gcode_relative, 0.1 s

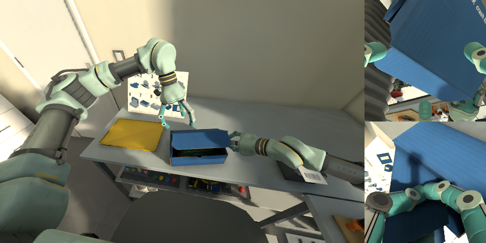R 497 -121 962, 55 62 -56, -84 37 -41, 0, tips 0 -5 145, 7 1 145, -10 8 147. L 467 82 1081, -16 -27 -95, 99 -3 -16, 96, tips 0 56 147, 48 -28 147, -49 -28 147. Base. Head 9 42. Camera 108 14 1407, 73 12 -67, 16 -99 0

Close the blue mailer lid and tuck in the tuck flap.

T1 G91 G1 X0.0 Y0.0 Z0.0 A0.0 B0.0 C0.0 S27.7
T2 G91 G1 X1.7 Y-19.7 Z-1.7 A3.4 B2.8 C-0.4 S97.0
